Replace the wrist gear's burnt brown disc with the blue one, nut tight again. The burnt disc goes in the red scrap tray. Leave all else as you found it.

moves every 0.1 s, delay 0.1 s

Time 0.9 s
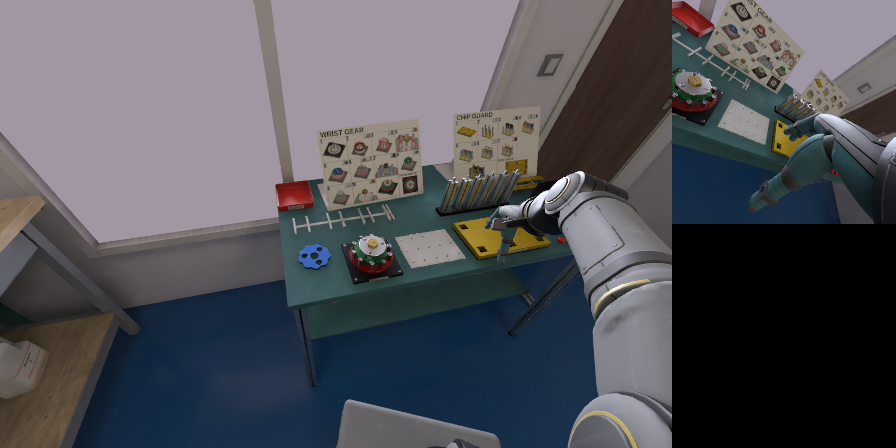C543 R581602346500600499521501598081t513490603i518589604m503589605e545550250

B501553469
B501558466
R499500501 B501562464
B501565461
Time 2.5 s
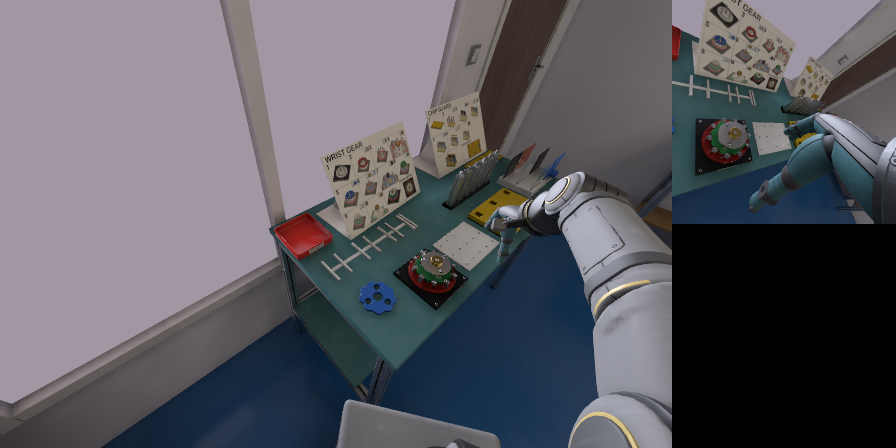C543 R581602346500600499521501598081t513490603i518589604m503589605e547550250

B501551470
B501546473
B500540476
B500533480
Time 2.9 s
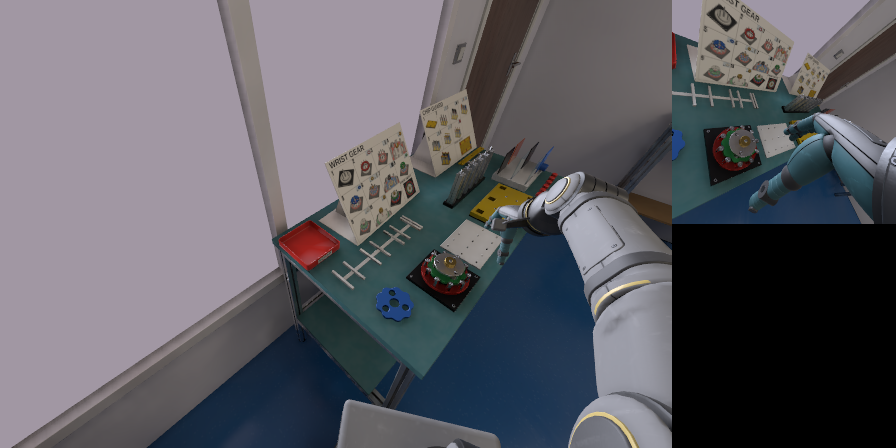C543 R581602346500600499521501598081t513490603i518589604m503589605e546550250

B500526484
B500520489
B500513493
hold
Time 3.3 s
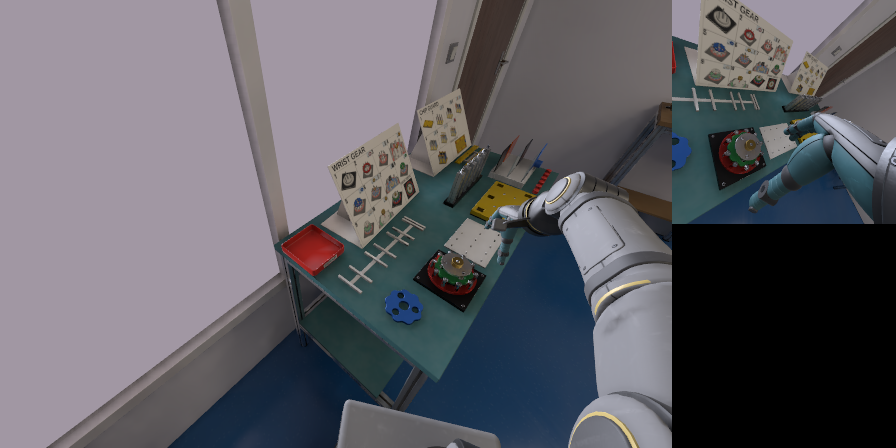C543 R581602346500600499521501598081t513490603i518589604m503589605e544550250

hold
hold
hold
hold
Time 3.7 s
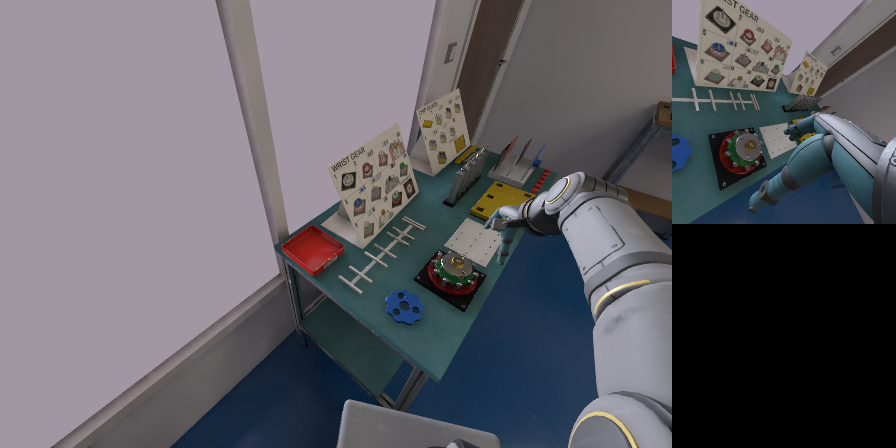C543 R581602346500600499521501598081t513490603i518589604m503589605e543550251

hold
R501504504500508500500t500502501i500498501m500498500
R502509508500518500500t500507501i500493501m500492500
R503516513500530500500t500511501i500489501m500488500
R504520517500538500500t500512500i500488500m500488500
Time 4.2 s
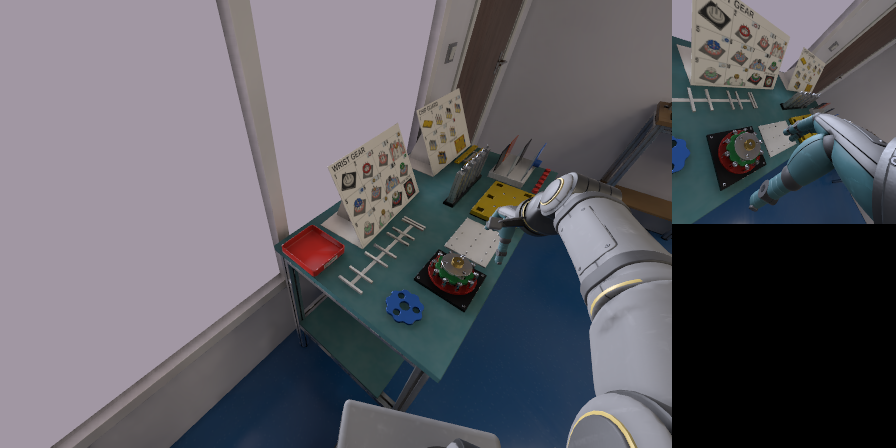C543 R581603347500600499528501596081t513492604i518586605m503587605e543550251

R504523519500544500500t500512500i500489500m500488500
R505522521501547499500t500512500i500489500m500488500
R505523521501548499500t500508500i500496500m500497500
R505523521501549499500t502526496i500484498m500492499
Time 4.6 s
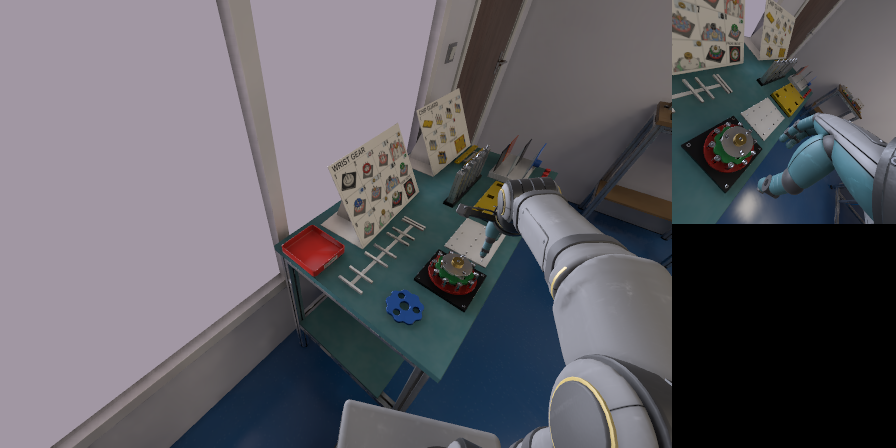C543 R582610352498600497566503575051t513507605i518571606m503571605e544550258

R504523521501549499500t500503500i500497500m500496500
R504524520501550499500t501515497i500488498m500492499
R504524520501549498500t499491501i500504500m500499500
R503524520501548498500
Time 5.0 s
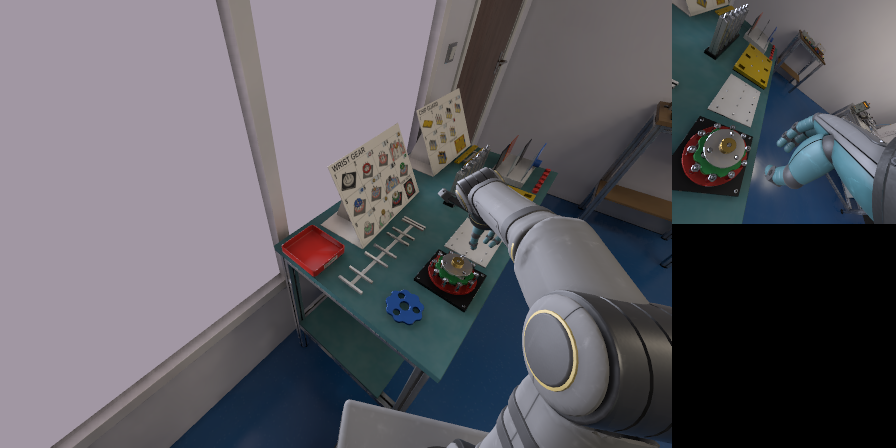C543 R583618358498600499595503531030t513521604i518561605m503564605e548553272

R504524520501547499500i500506501
R504525519500546499500
R504526519500544500500
R504527518500542500500
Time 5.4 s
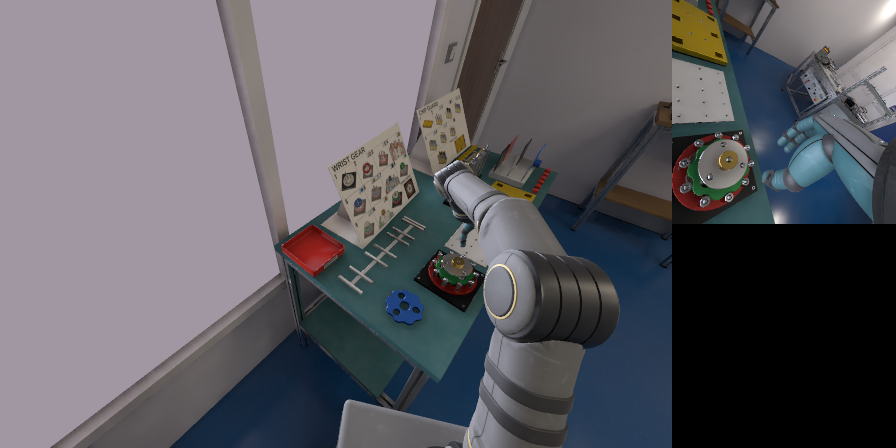C543 R584625365498600500598502479038t513514604i518565605m503564605e551563291

R503529515500536499500
R503530512500529499500
R502529507500519500500
R501526504
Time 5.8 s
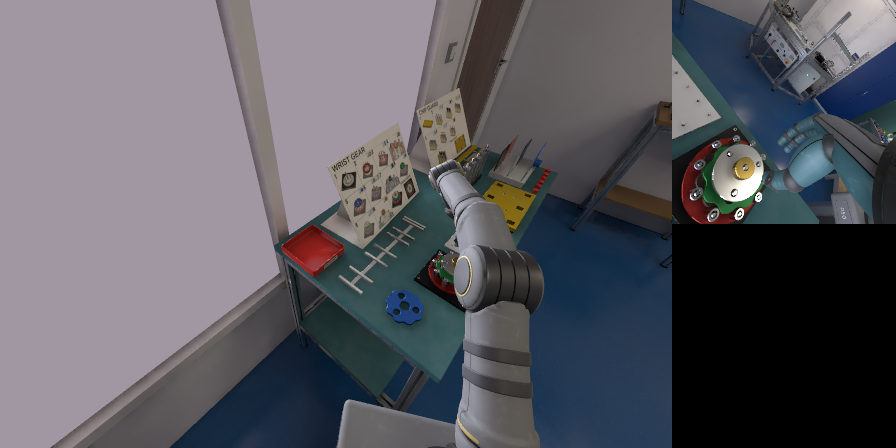C543 R584634370499600501581501441039t513514604i518565605m503565605e552579306

R501518501
hold
hold
hold
